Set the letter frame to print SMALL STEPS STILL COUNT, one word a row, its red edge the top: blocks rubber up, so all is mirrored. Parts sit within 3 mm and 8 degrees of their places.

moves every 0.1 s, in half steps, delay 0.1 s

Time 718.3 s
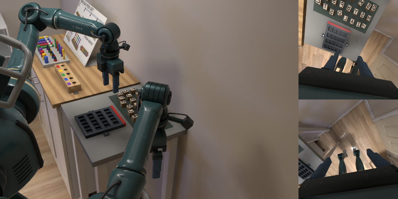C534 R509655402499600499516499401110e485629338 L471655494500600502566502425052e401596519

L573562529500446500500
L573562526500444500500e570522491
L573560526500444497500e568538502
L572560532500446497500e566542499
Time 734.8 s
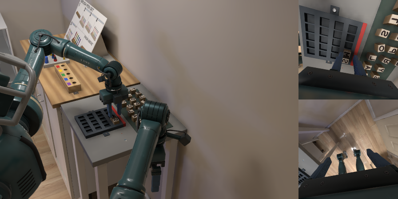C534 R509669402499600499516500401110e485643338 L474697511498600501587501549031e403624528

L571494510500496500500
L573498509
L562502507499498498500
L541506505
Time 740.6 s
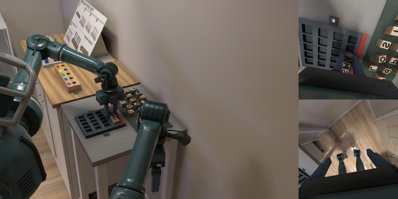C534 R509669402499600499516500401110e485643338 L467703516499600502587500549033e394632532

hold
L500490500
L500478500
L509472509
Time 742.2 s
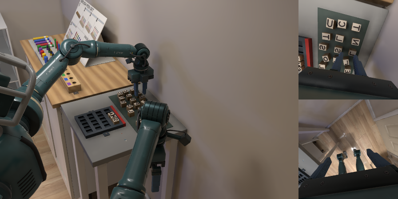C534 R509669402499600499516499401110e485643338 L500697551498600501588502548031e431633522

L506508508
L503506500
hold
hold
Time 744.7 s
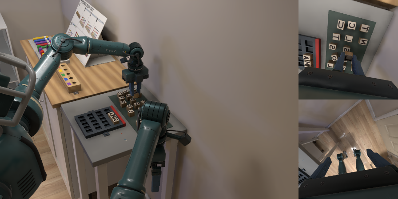C534 R509669402499600499516500401110e485643338 L491693544499600502588500548023e420627525

L431500439498498501500
L431502442
L430502444
L431500446
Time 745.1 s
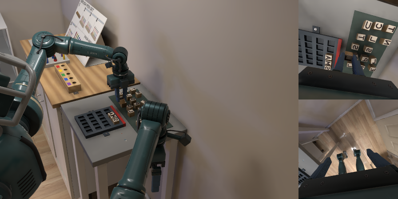C534 R509669402499600499516500401110e485643338 L474693529499600501587500548023e397629531

L443502455
L461510469
L478518484
L490522493
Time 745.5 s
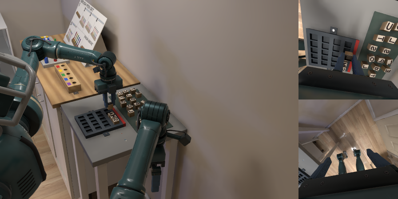C534 R509669402499600499516500401110e485643338 L465695522499600501587501548023e389635533

L496520498
L500510500500498500500
hold
hold
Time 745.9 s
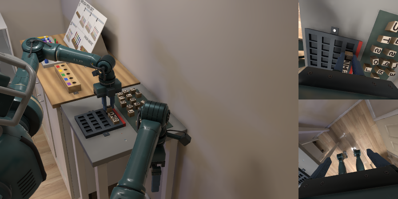C534 R509669402499600499516500401110e485643338 L464698521498600501587501549023e389636534

L501508502
L501514502
L500516500
L502514499
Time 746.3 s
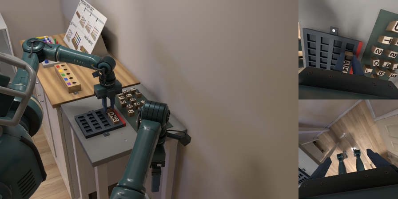C534 R509669402499600499516500401110e485643338 L464700522498600501587501549023e389636534

L502514499
L502512499
L500510500
L500506500
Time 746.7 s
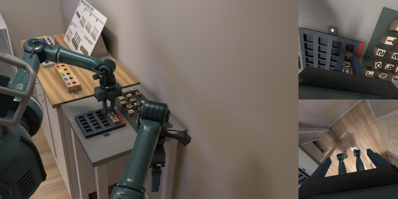C534 R509669402499600499516500401110e485643338 L465703521498600501587501549023e390637534

L500504500
hold
hold
L500502500500500500515
L500502500500500500508
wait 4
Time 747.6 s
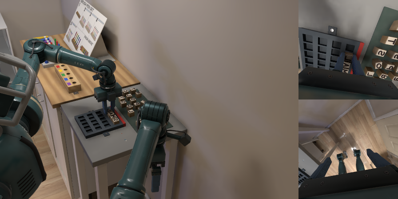C534 R509669402499600499516500401110e485643338 L465703521498600501587501549023e390637534

L500502500
hold
L500492500
L500478500
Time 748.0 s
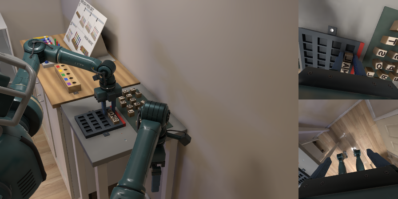C534 R509669402499600499516500401110e485643338 L465703521498600501587501549031e390637534

L507470510
L516474525
L530482548
L543488566500502500500
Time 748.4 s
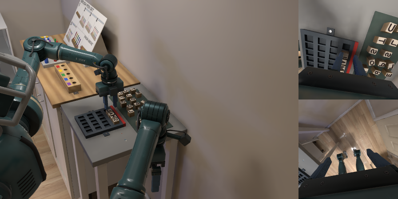C534 R509669402499600499516500401110e485643338 L468697527498600501587501549031e392633533

L548492576
L546496580
L546498580
L547498579502502499500
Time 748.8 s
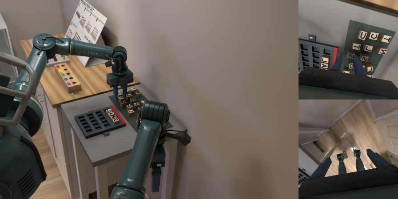C534 R509669402499600499516499401110e485643338 L478696544498600501587501549031e404630530

L540500565
L528506542
L515508521
L506510508
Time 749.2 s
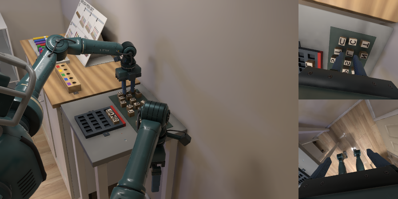C534 R509669402499600499516499401110e485643338 L485697554498600501588501548031e414631528

hold
hold
hold
L500514503500502500500
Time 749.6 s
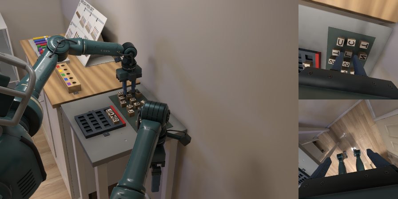C534 R509669402499600499516500401110e485643338 L485698555498600502588501548031e414631528

L500526503500504500500
L500528500
L500522500
L500514500
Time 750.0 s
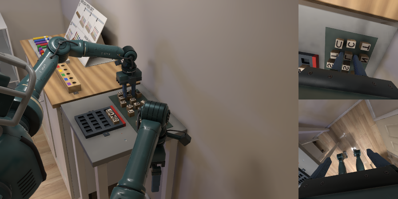C534 R509669402499600499516500401110e485643338 L485703555498600502589501546031e415633529

hold
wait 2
L500500500500500500483
hold
hold
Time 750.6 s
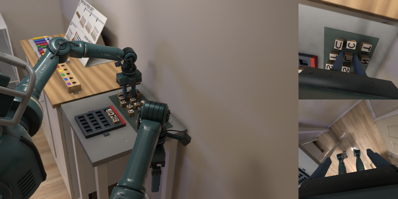C534 R509669402499600499516500401110e485643338 L485704555498600502589501546025e415633529

hold
L500488500
L500470500
L494456492
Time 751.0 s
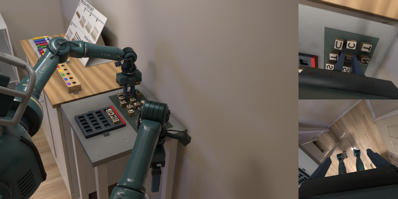C534 R509669402499600499516500401110e485643338 L485702555498600502589501546023e415632529

L484456477
L466466460500498500500
L451480446
L443490435498498501500e422516519
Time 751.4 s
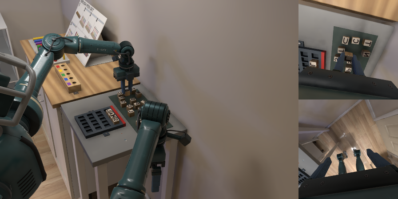C534 R509669402499600499516500401110e485643338 L481694550499600502588500547023e408629529

L442498431498498501500e430528519
L442500433498496501500
L443500438
L454504447
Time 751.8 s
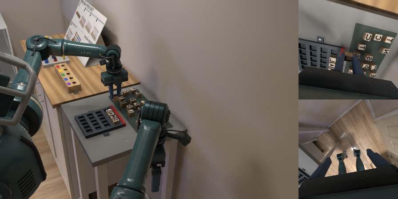C534 R509669402499600499516500401110e485643338 L467693534499600502587500549023e389637534

L470512465
L483518480500498503500
L491524491
L498520497
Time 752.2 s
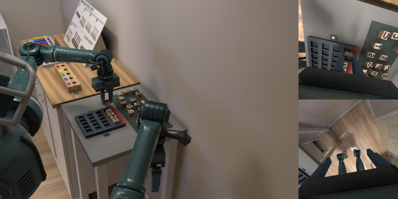C534 R509669402499600499516500401110e485643338 L462695527499600502587500549023e385642535

L500508500
hold
L500500500
hold
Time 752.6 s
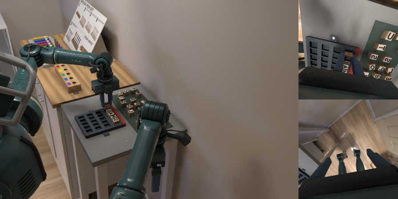C534 R509669402499600499516500401110e485643338 L461697527498600501587501549023e385643535

L500506500
L500516503
L500520503
L500516503
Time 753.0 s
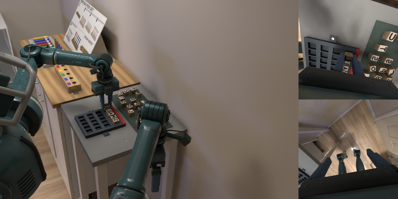C534 R509669402499600499516500401110e485643338 L461700527498600501587501549023e385645536

L498514501
L500514500
L500514500
L500508500
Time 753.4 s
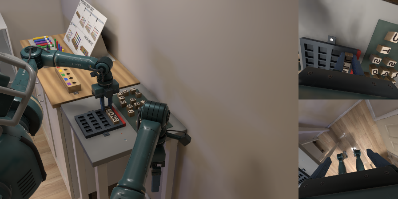C534 R509669402499600499516500401110e485643338 L461703527498600501587501549023e385646536

L500504500
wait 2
L500504500500500500515
L500504500500500500508
hold
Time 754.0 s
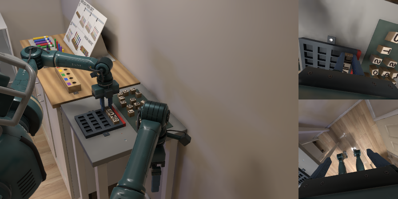C534 R509669402499600499516500401110e485643338 L461704527498600502587501549030e385646536

hold
L500492500
L500478500
L508470497
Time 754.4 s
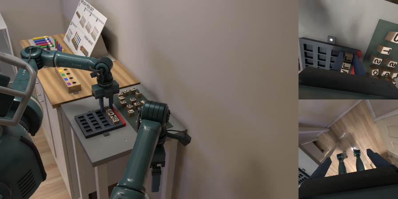C534 R509669402499600499516500401110e485643338 L461702527498600502587501549031e385645536

L524472492
L542478487
L564486479
L580494471
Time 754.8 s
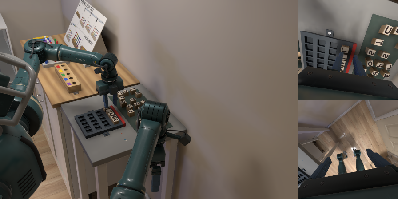C534 R509669402499600499516499401110e485643338 L470697524498600502587501549031e395633533

L588498468
L593500468
L595500468
L597500470
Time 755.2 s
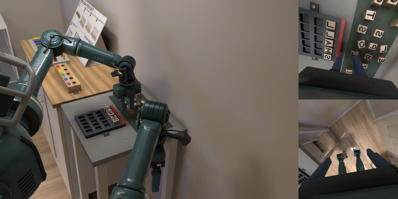C534 R509669402499600499516499401110e485643338 L490697517497600502587501549031e417623524

L593498472
L586498475
L563502484
L537506493
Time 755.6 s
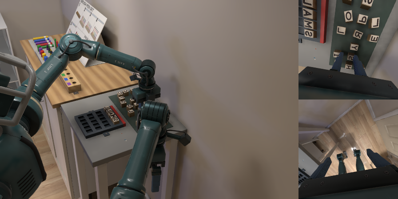C534 R509669402499600499516500401110e485643338 L508697512498600501587501549031e434624515

L516506498
L503506500
hold
L500500503
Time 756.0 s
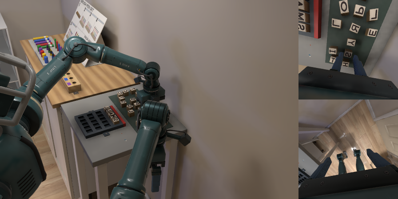C534 R509669402499600499516500401110e485643338 L510699511498600501587501549031e436625514

hold
hold
L498512501500502500500
L498522501500504500500
L498526501
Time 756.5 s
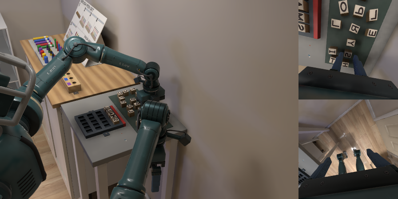C534 R509669402499600499516500401110e485643338 L510700511498600502588501548031e436626514

L500522500
hold
L499504498
hold
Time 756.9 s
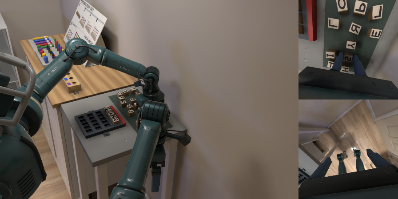C534 R509669402499600499516500401110e485643338 L510704511498600502588501548031e437627515

L500500500
L500500500500500500483
L500500500
hold
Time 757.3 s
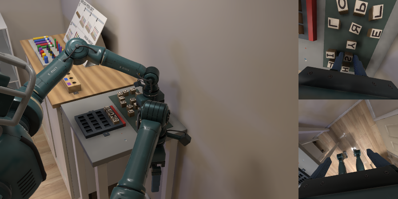C534 R509669402499600499516500401110e485643338 L510704511498600502588501548029e437627515

hold
L500496500
L500478500
L497460500
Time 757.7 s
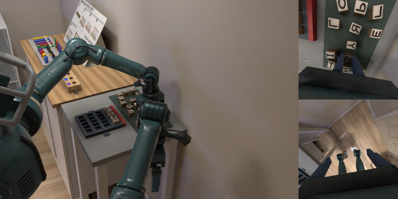C534 R509669402499600499516500401110e485643338 L509704511498600502588501548023e436626515

L482454496
L461460491
L441472486e441482528
L423484482
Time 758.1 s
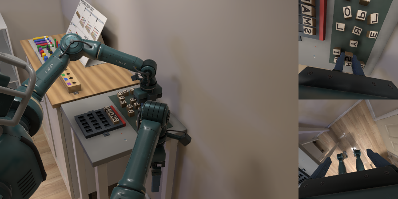C534 R509669402499600499516500401110e485643338 L504694510499600502588500548023e427621518

L414494481
L413500479498498501500
L413502479
L414504481
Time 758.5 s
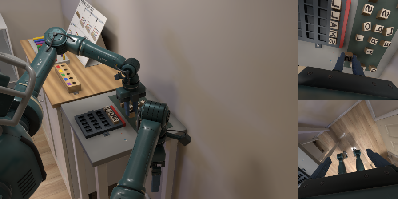C534 R509669402499600499516500401110e485643338 L485693505499600501588500548023e411620524

L415504482
L423504482501498502500
L442508485
L463514490
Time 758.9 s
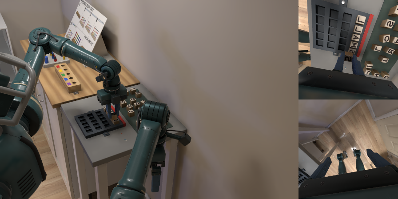C534 R509669402499600499516500401110e485643338 L468693501499600502587500549023e397625529

L483520497
L496524501
L500516500
hold
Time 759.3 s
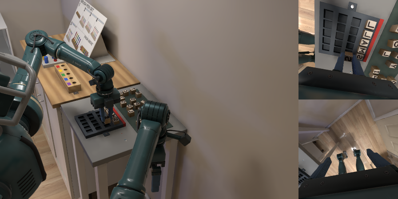C534 R509669402499600499516500401110e485643338 L465697501498600502587500549023e396627530

hold
L500508500
L500514500
L500516500
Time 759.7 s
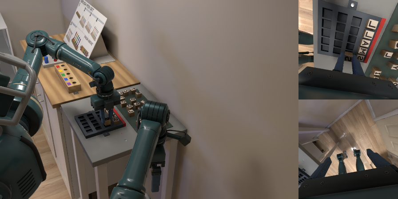C534 R509669402499600499516500401110e485643338 L465699500498600502587501549023e396627530

L500514500
L500514500
L499514498
L499510498
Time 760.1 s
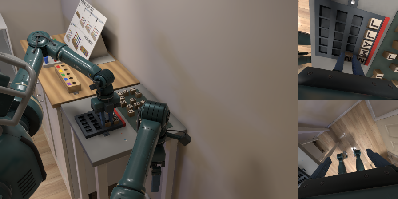C534 R509669402499600499516500401110e485643338 L465703500499600502587500549023e397628531

L499506498
hold
hold
L499502498498500501515
L499502498498500501508
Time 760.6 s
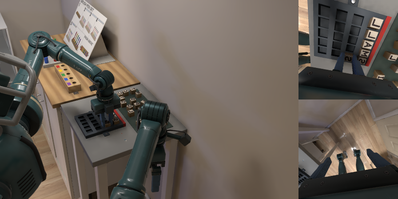C534 R509669402499600499516500401110e485643338 L465703500499600502587500549024e397628531

hold
hold
L501492502
L501478502
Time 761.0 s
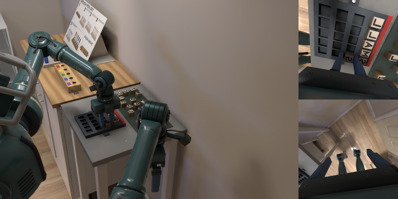C534 R509669402499600499516500401110e485643338 L465703500498600501587501549031e397628531

L503470510
L507472530
L512482553500498500500
L516488577500496500500e490524510
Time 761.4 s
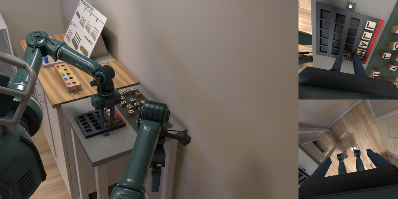C534 R509669402499600499516500401110e485643338 L466697505498600501587501549031e395629531

L521494591
L525498593500496500500
L527500592
L525500593503496500500
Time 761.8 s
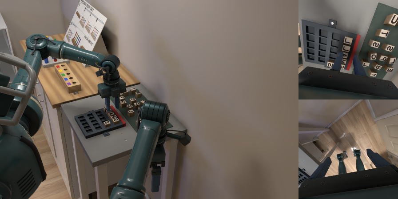C534 R509669402499600499516500401110e485643338 L471696524498600500585501552031e395632532

L522500592
L522500592502496499500
L518502576
L509506550
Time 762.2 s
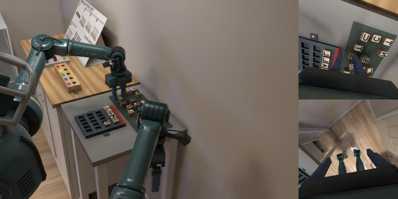C534 R509669402499600499516500401110e485643338 L475696544498600501584501554031e401631532

L506508528
L504508509
L503506500
hold
